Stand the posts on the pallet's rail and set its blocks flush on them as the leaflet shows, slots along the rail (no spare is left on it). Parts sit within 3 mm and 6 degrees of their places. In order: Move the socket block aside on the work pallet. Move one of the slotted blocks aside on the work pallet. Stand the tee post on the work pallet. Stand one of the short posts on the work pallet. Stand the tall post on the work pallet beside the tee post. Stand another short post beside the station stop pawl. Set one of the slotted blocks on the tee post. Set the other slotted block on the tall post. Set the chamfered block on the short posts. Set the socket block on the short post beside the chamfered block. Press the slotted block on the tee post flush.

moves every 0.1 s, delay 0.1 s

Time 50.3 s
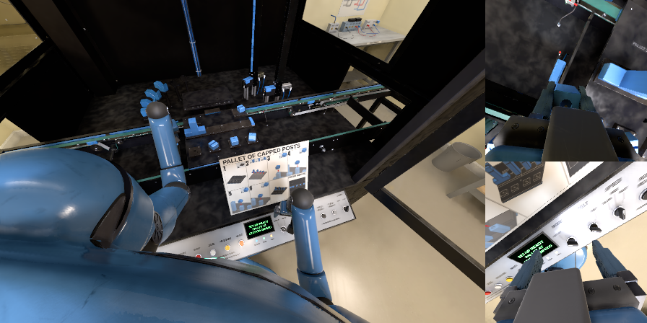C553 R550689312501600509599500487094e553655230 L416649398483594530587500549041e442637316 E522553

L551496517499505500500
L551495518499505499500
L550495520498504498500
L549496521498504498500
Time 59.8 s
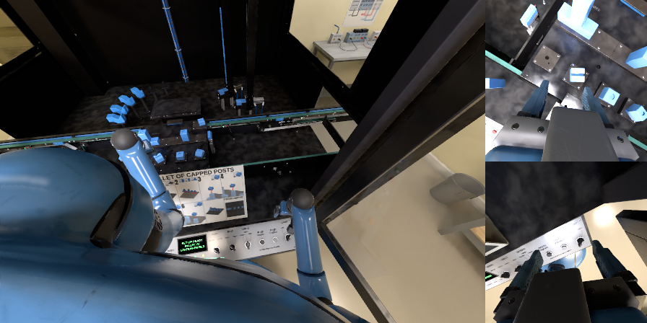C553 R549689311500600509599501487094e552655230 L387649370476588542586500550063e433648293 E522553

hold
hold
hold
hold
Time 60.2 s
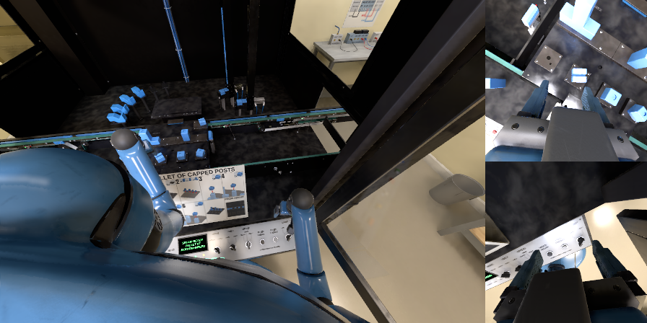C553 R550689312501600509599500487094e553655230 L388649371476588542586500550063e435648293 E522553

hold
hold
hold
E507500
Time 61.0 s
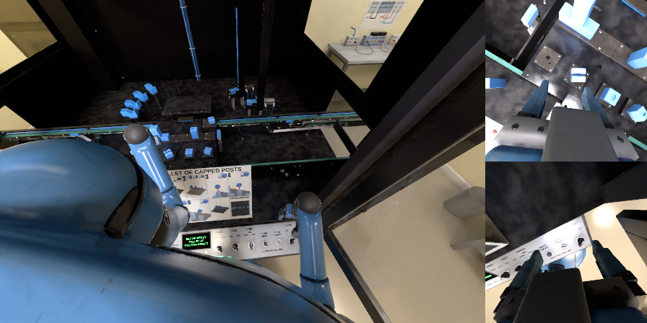C553 R558689306502600509597500477094e552655225 L403649381480588544591500541063e441648300 E528553

E584500
E554500
hold
hold
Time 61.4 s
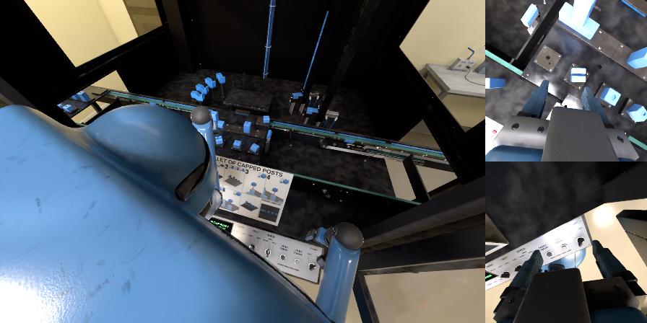C553 R582689278505600507582500442094e546655205 L465649406498588548600500504063e471648316 E550553

hold
hold
hold
hold
L491505498
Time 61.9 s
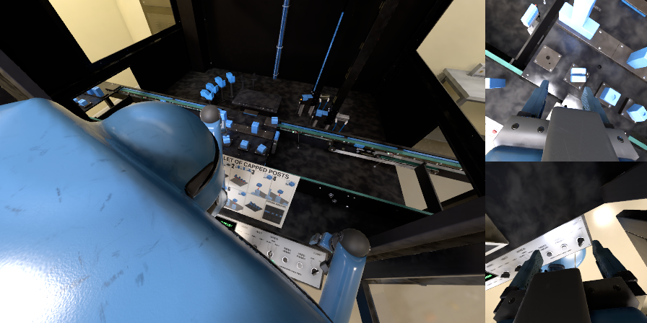C553 R583689277505600507581500441094e546655204 L469649407499588548600500503063e473648316 E551553

L480510497499499500500
L468516495498498500500
L460520493498498500500
L455524492498497500500
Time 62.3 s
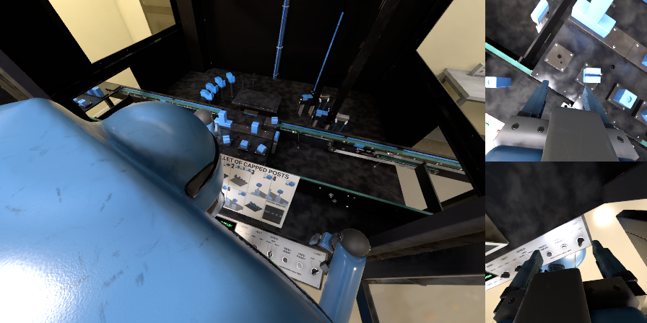C553 R583689277505600507581500441094e546655204 L458655405498589546600500504063e470649314 E551553

L454524492497496500500
L454524492496496500500
L453524492496496500500
L453524492497496500500
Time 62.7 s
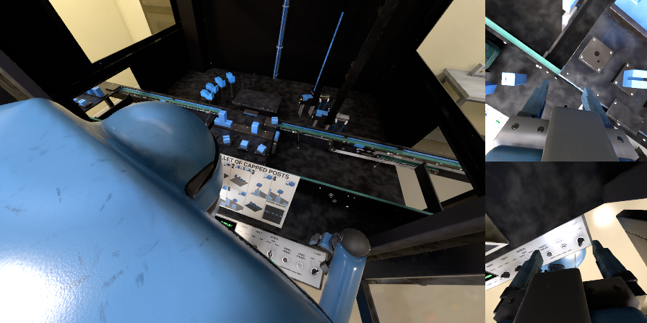C553 R583689277505600507581500441094e546655204 L438666402496591542600500509063e464649311 E551553

L454524492497497500500
L454524492497497500500
L454524492497497500500
L456523492497497500500
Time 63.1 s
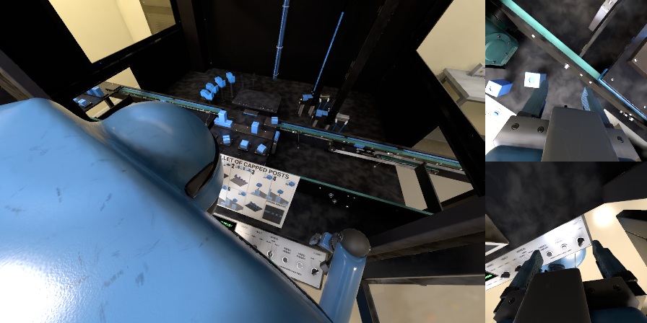C553 R583689277505600507581500441094e546655204 L417677399495593537599499514063e458648311 E551553

L459521493497497500500
L467517494
L476511496499499501500
L487506498
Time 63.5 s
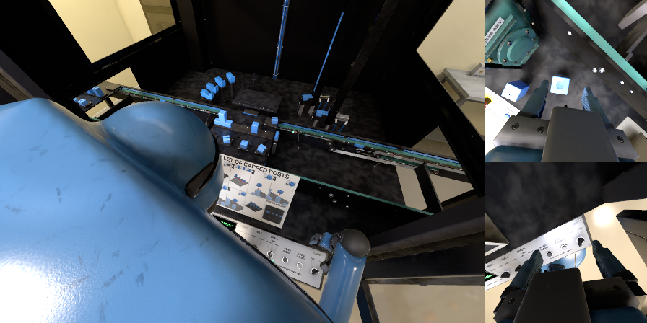C553 R583689277505600507581500441094e546655204 L400686396494594534598500517063e450646313 E551553

hold
hold
hold
hold
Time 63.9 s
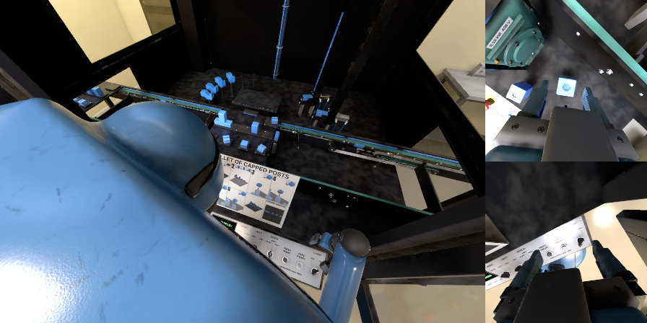C553 R583689277505600507581500441094e546655204 L399686396494594534598500518063e450645314 E551553

hold
L501510502
L501522504
L500528506500501500500
L500528507
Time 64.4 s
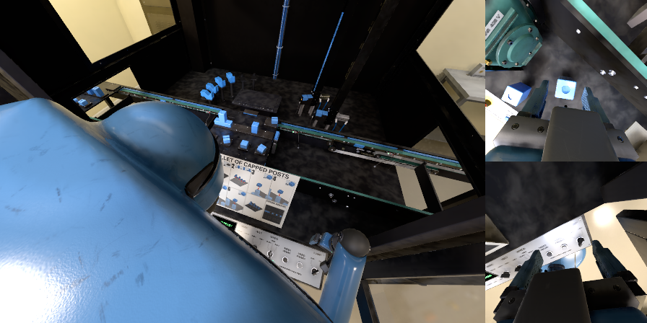C553 R583689277505600507581500441094e546655204 L399693397494594533598500518063e450645314 E551553

L500524505
L500517503
L500508502501501500500
hold
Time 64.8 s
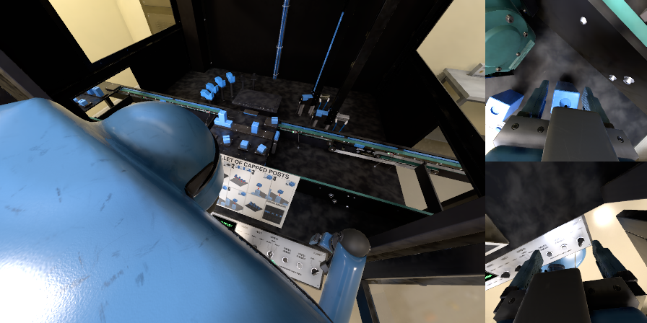C553 R583689277505600507581500441094e546655204 L399702399494594533599500517063e449645315 E551553

hold
L500500499500500500460
L500500499500500500460
L500500500500500500460
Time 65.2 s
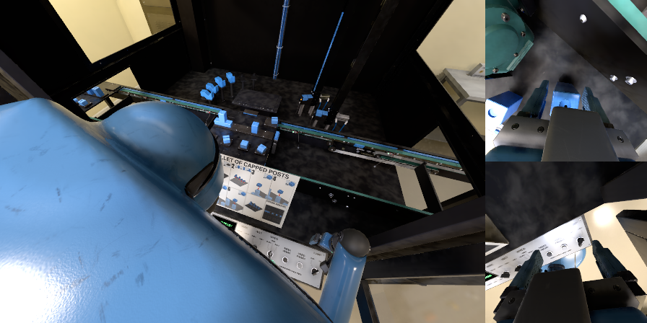C553 R583689277505600507581500441094e546655204 L399702399495594534599500516063e449645315 E551553

hold
L500499500500500500460
L500499500500500500460
L500499500500500500490
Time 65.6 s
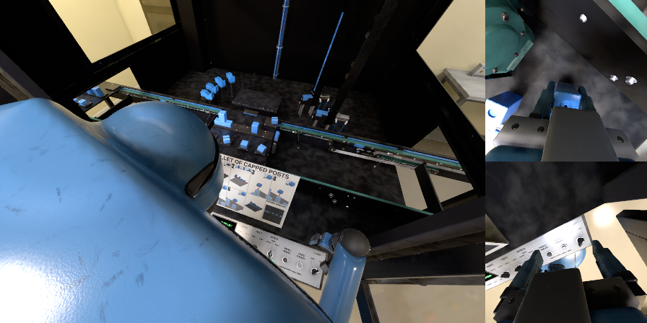C553 R583689277505600507581500441094e546655204 L399702399495594534599500516042e449645315 E551553

L500495500500500500490
L500490500500500500490
L500487500
L500486499
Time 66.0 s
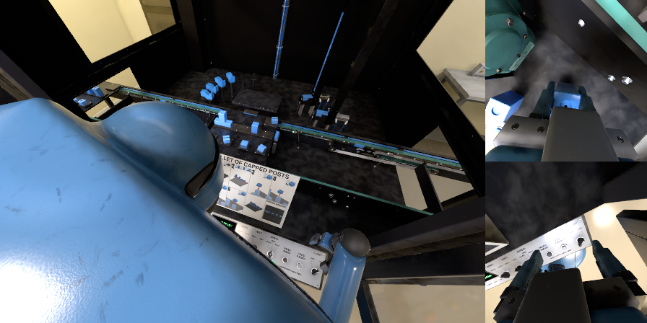C553 R583689277505600507581500441094e546655204 L399699399495594534599500516042e449645315 E551553

L500490499
L500496500
hold
hold
L505491499
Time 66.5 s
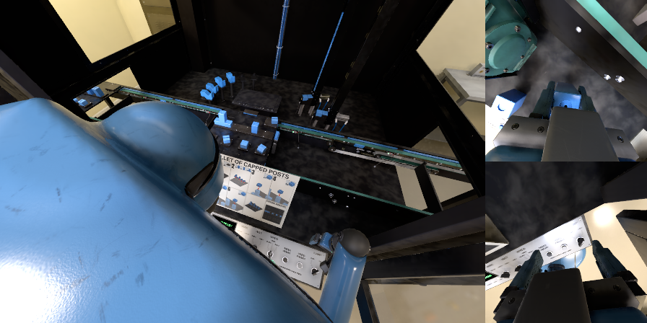C553 R583689277505600507581500441094e546655204 L399697399495594534599500516042e449645315 E551553

L511481498499502500500
L518471498498504500500
L523464498498505499500
L525459498498506499500
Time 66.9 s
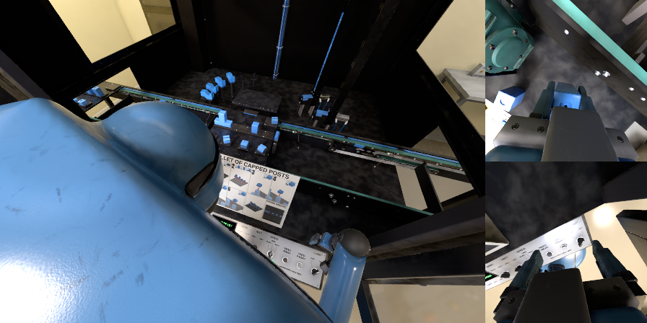C553 R583689277505600507581500441094e546655204 L405687399496594533599500512042e452646314 E551553

L527457499499506500500
L529458501499506500500
L531460504499506500500
L534462509500506500500
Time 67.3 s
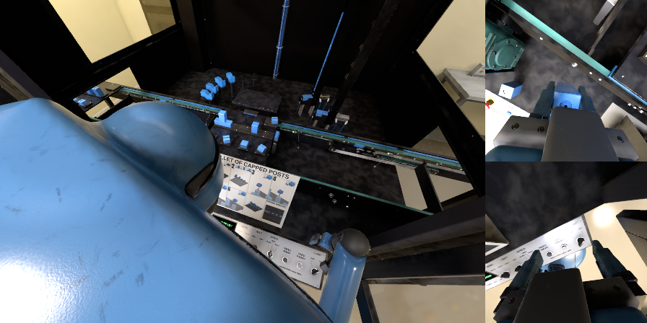C553 R583689277505600507581500441094e546655204 L417669399499595531600500503042e454645317 E551553

L536467515501506499500
L539473521502506499500
L540478525503505500500
L541483527502505500500
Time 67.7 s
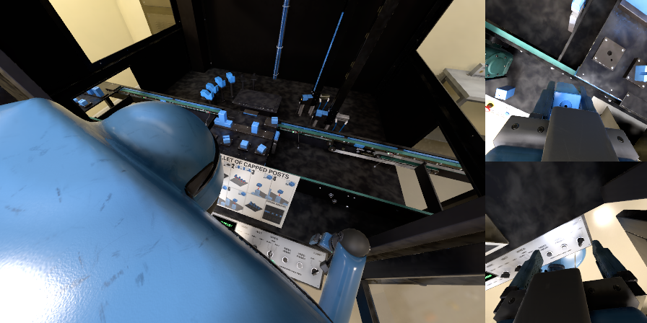C553 R583689277505600507581500441094e546655204 L431657404501594533600500496042e457643322 E551553

L541485528501505499500
L541486527501505499500
L541487527501506500500
L542488527500506500500
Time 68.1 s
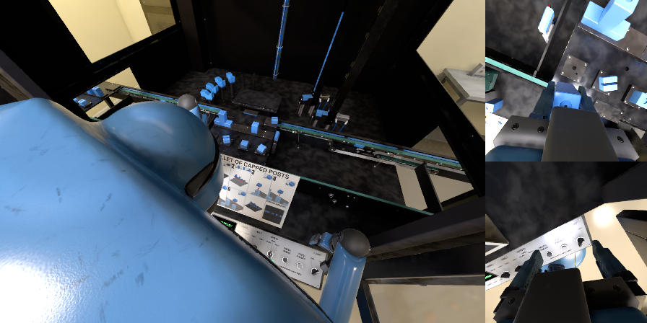C553 R583689277505600507581500441094e546655204 L449651416504594534599500488042e462639331 E551553

L542490527500505500500
L543493526500505500500
L543497526500505500500
L543503525500505500500
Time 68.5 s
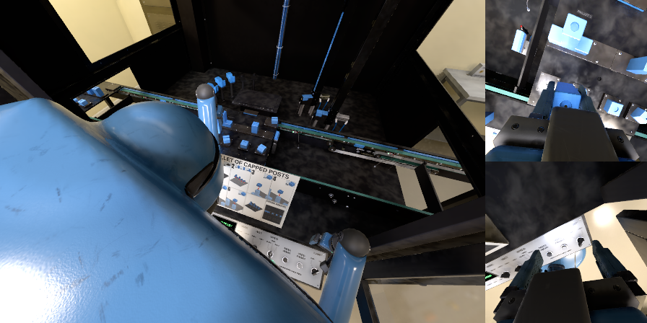C553 R583689277505600507581500441094e546655204 L468647428507594533598500480042e470633340 E551553

L543508524500506500500
L540513524500506500500
L537515524501505499500
L531515521501504499500
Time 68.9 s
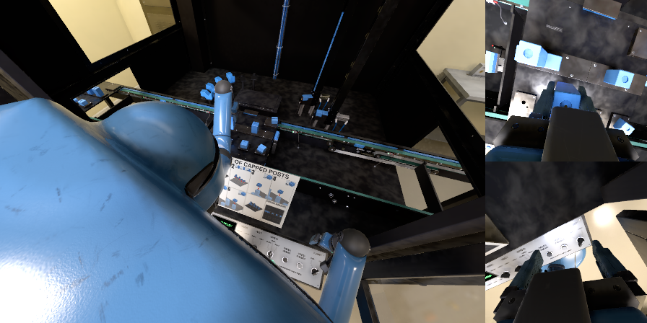C553 R583689277505600507581500441094e546655204 L487651439509594532596500472042e478626347 E551553

L524513518501503500500
L516510514501502500500
L511507509501502500500
L505503504
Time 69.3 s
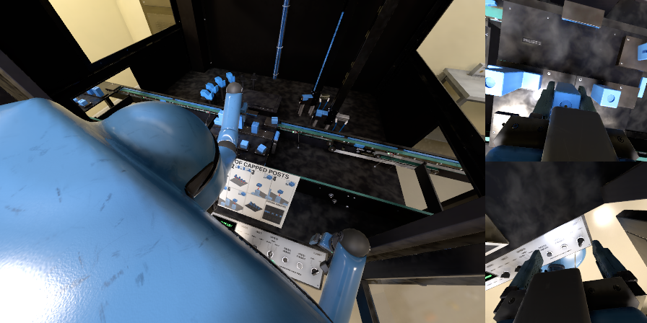C553 R583689277505600507581500441094e546655204 L499657448511594532594500467042e483620352 E551553

hold
hold
hold
L500504499499500500500
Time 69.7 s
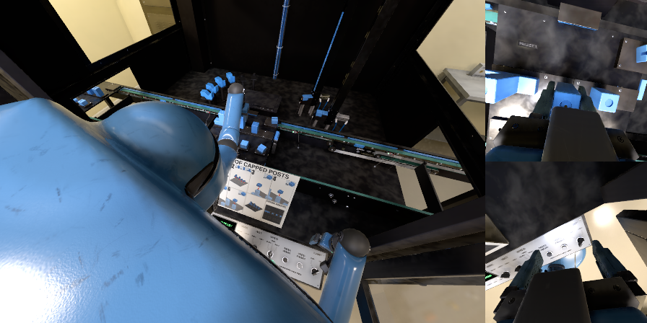C553 R583689277505600507581500441094e546655204 L500658448511594533594500466042e483620352 E551553

L501508499
L501508499
L500505499500500500522
L500502500
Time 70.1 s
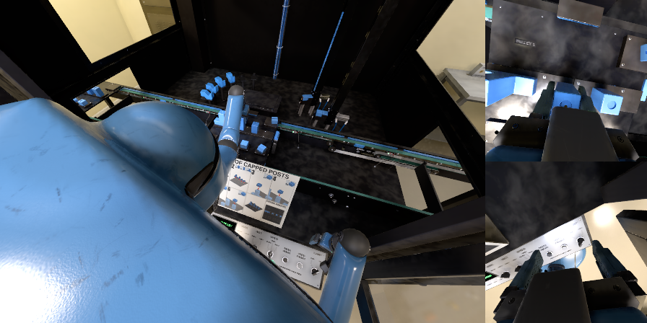C553 R583689277505600507581500441094e546655204 L500661448511594532594500466042e483620351 E551553

hold
hold
hold
hold
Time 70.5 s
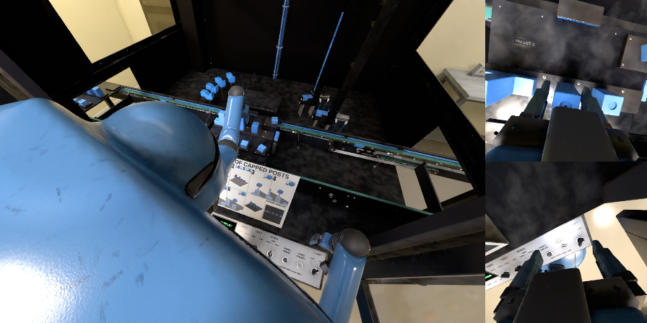C553 R583689277505600507581500441094e546655204 L500661448511594532594500466064e484620352 E551553

hold
hold
L499489497
L497477494
L493470487
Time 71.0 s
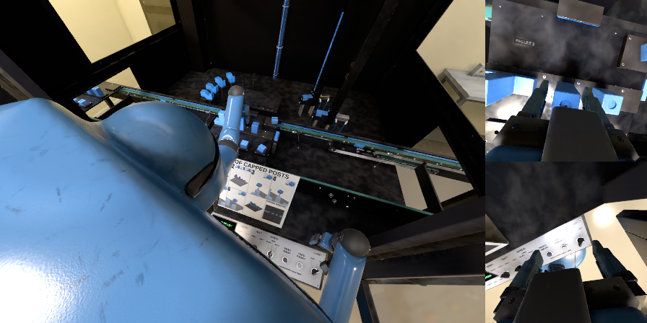C553 R583689277505600507581500441094e546655204 L500658448511594532594500466064e483621351 E551553

L488470478
L477480470501499499500
L465492467501498499500
L458504468500498500500
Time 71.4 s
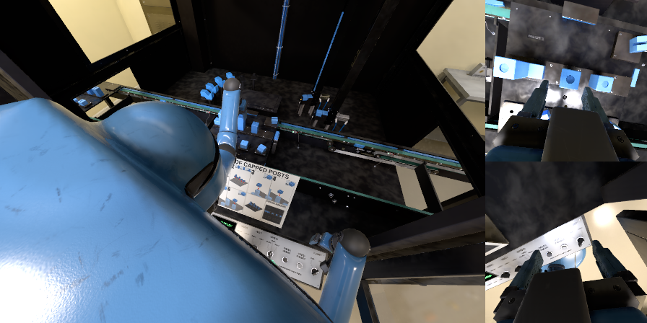C553 R583689277505600507581500441094e546655204 L492648437512594533594500467064e478629345 E551553

L455511471499497500500
L453515473499497500500
L453517474500497500500
L454517475500497501500
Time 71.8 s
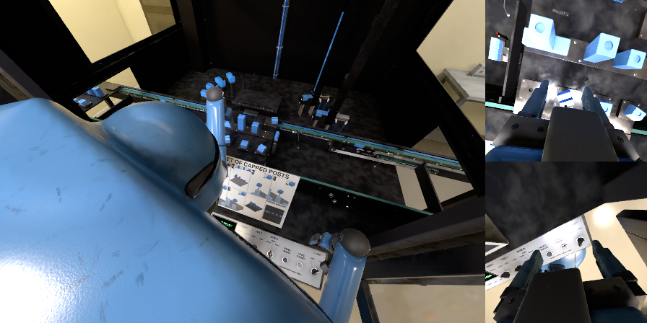C553 R583689277505600507581500441094e546655204 L475651426511594534596500471064e472635337 E551553

L454517475499497501500
L454517475499498500500
L455517475499498500500
L454517476499497501500
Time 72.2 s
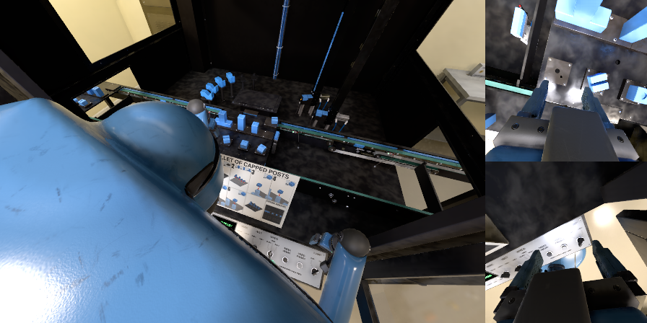C553 R583689277505600507581500441094e546655204 L454659416509594534597500474064e464642327 E551553

L454517476499497501500
L455517475499497500500
L455517475499497500500
L454517475499497501500
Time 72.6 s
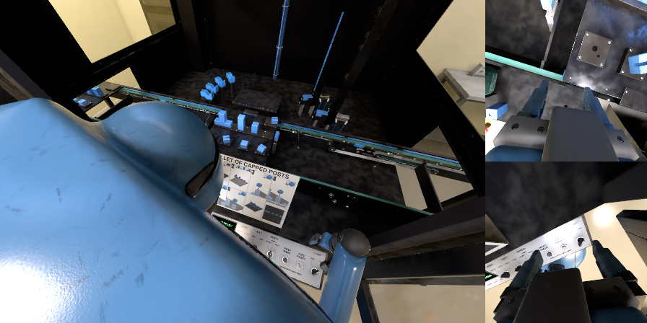C553 R583689277505600507581500441094e546655204 L432668404508594533598499479064e457646317 E551553

L454517475498497501500
L454517476498497501500
L455517476498498500500
L454518476498498500500
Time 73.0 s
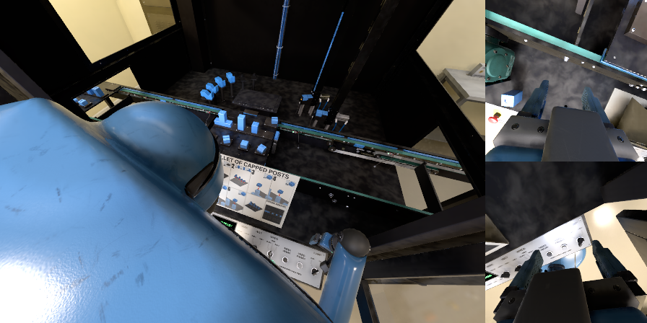C553 R583689277505600507581500441094e546655204 L414674394506595531598500483064e452646314 E551553

L454518477498497501500
L454519478497497501500
L454520480496498501500
L454522485495499502500
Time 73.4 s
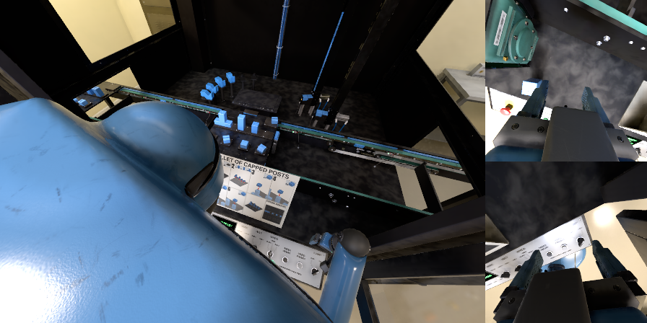C553 R583689277505600507581500441094e546655204 L394683385505596528599499486064e445644312 E551553

L457523491494500502500
L466519496493501501500
L476514499494501501500
L488507500
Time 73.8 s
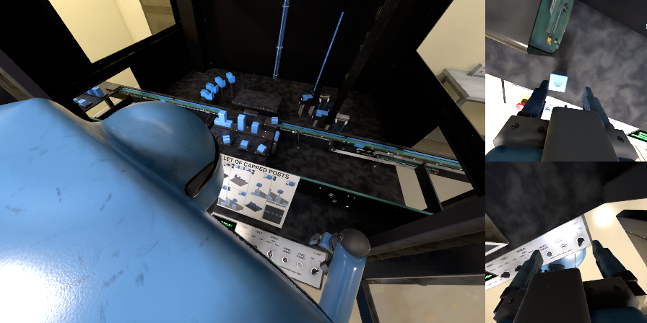C553 R583689277505600507581500441094e546655204 L376692380504598520599499486064e434637316 E551553

L497502500
L500499500
hold
hold
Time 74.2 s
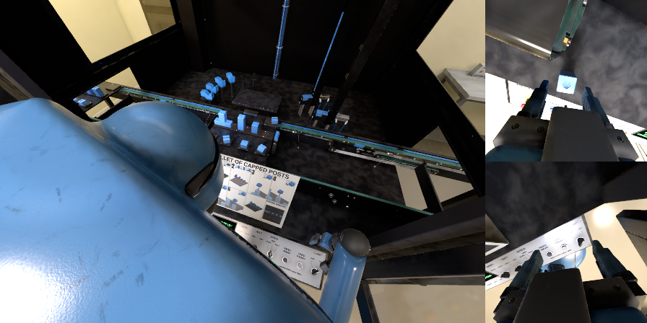C553 R583689277505600507581500441094e546655204 L372694380503598517599500486064e431635318 E551553

hold
L501511502
L502522503500501500500
L502528504
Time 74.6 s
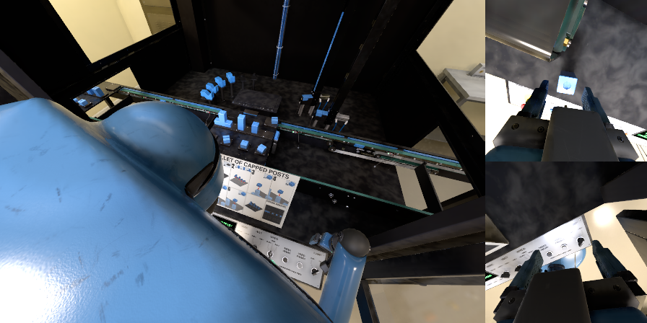C553 R583689277505600507581500441094e546655204 L372696380503598517599500486064e431635318 E551553

L502528504500501501500
L501524503
L501518501
L500509501500500500500
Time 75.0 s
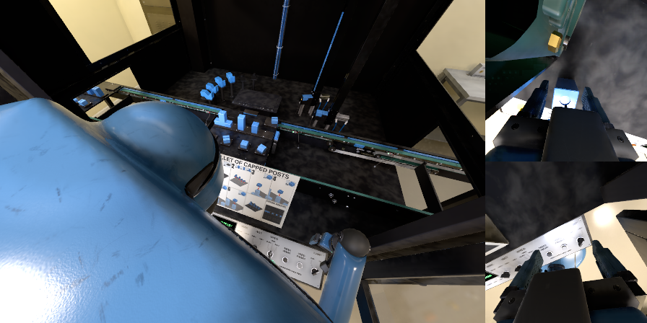C553 R583689277505600507581500441094e546655204 L373708382503599517599500484064e430633320 E551553

hold
hold
L501499499500500500460
L501500499500500500460
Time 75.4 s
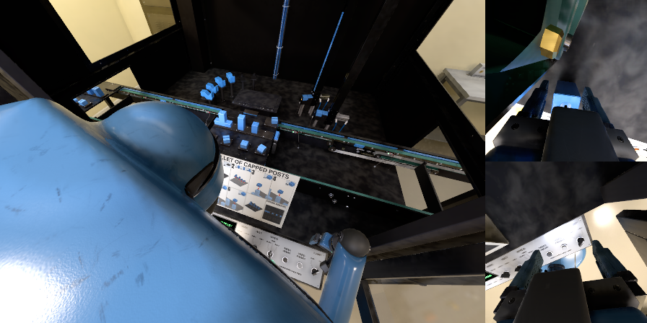C553 R583689277505600507581500441094e546655204 L373710382503599517599500484064e429632321 E551553

L500500500500500500460
hold
L500499500500500500460
L500500499500500500460
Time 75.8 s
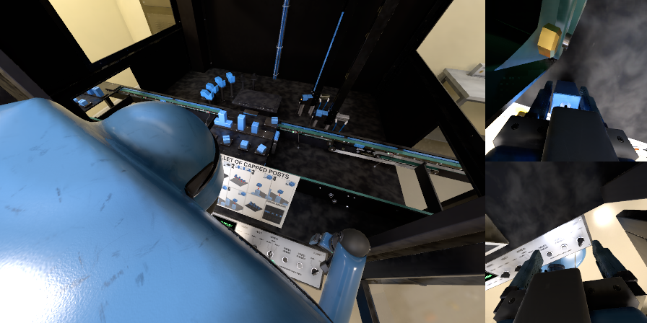C553 R583689277505600507581500441094e546655204 L373710382503599517599500484042e429632321 E551553

L500499500500500500490
L500496500500500500490
L500491500500500500490
L500487500
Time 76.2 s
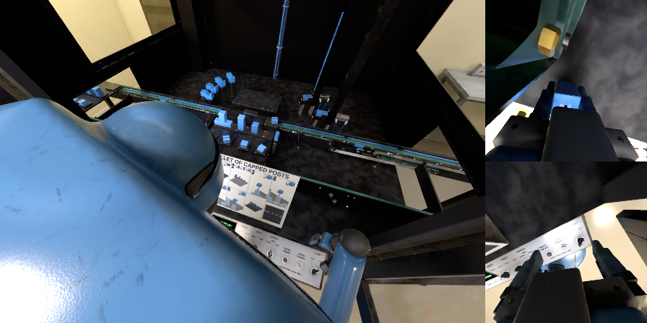C553 R583689277505600507581500441094e546655204 L373709382503599517599500484041e430633320 E551553

L500486500
L500491500
L500496500
L500499500
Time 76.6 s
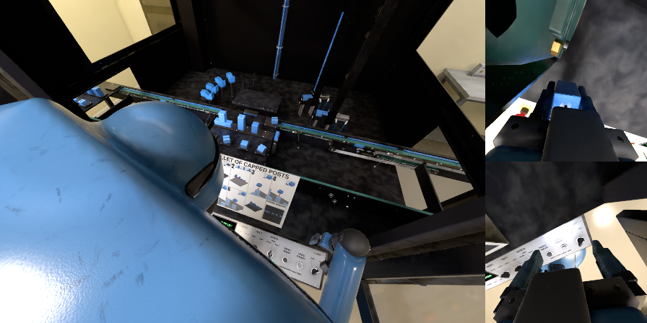C553 R583689277505600507581500441094e546655204 L373705382503599517599500484041e430634320 E551553

hold
hold
hold
L509494498502500500500
L520488496504499499500
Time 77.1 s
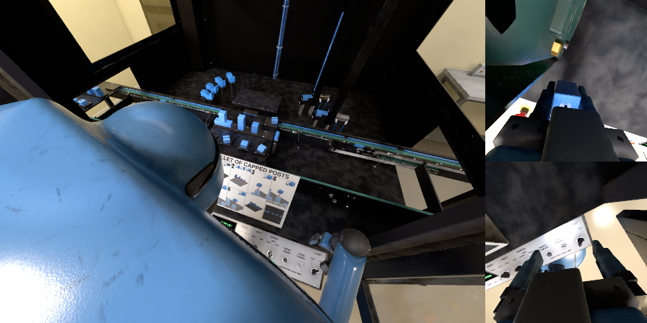C553 R583689277505600507581500441094e546655204 L373705382503599517599500484041e430634320 E551553

L532482495505498499500
L539477497506498499500
L544474501506499499500
L545473507505500499500
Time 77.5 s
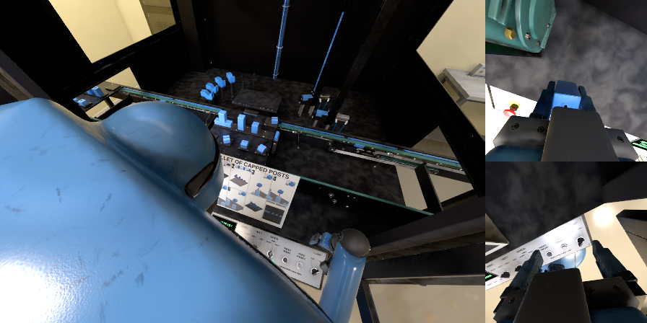C553 R583689277505600507581500441094e546655204 L388696381503597525599501487041e445646309 E551553

L545473511503501499500
L544473515502501499500
L544473517502502499500
L544472517
